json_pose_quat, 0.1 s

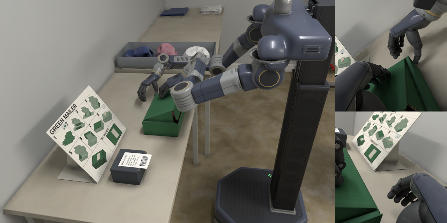R 623 -99 56, -9 48 -87, 68 66 30, 52, tips 15 13 125, 21 80 126, 4 81 125, -13 81 121, -28 83 109. L 484 -61 107, 12 1 -99, -99 -11 -13, 96, tips 14 11 123, 21 -105 124, 4 -107 125, -12 -106 121, -27 -97 106. Base. Camera 205 1098 812, 22 -80 -56, -97 -21 -8
{"right": {"position": [0.623, -0.099, 0.056], "rotation": [0.132, -0.347, -0.903, -0.217], "gripper": 0.052, "thumb": [0.015, 0.013, 0.125], "index": [0.021, 0.080, 0.126], "middle": [0.004, 0.081, 0.125], "ring": [-0.013, 0.081, 0.121], "little": [-0.028, 0.083, 0.109]}, "left": {"position": [0.484, -0.061, 0.107], "rotation": [0.047, -0.743, 0.667, -0.042], "gripper": 0.096, "thumb": [0.014, 0.011, 0.123], "index": [0.021, -0.105, 0.124], "middle": [0.004, -0.107, 0.125], "ring": [-0.012, -0.106, 0.121], "little": [-0.027, -0.097, 0.106]}, "base": [0.000, 0.000, 0.000]}

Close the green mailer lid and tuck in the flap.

{"right": {"position": [0.624, -0.098, 0.055], "rotation": [0.132, -0.348, -0.902, -0.218], "gripper": 0.051, "thumb": [0.017, 0.014, 0.125]}, "left": {"position": [0.485, -0.062, 0.104], "rotation": [0.043, -0.742, 0.668, -0.036], "thumb": [0.015, 0.013, 0.122], "index": [0.021, -0.106, 0.124], "middle": [0.005, -0.110, 0.125], "ring": [-0.012, -0.106, 0.122], "little": [-0.028, -0.103, 0.104]}}
